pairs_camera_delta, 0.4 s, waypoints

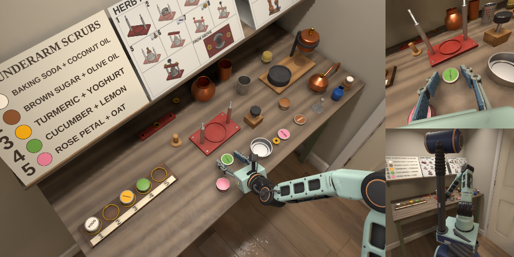R 138 119 1279, -39 -32 86, 88 -40 25, 65. Base. Camera 1174, 0 -53 -85

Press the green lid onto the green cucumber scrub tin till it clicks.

position x=+0 y=+0 z=+1 rotation rx=+0.1 ry=+0.1 rz=-0.3 grip=-25 | base forward=+0 left=+0 turn_left=+0.0
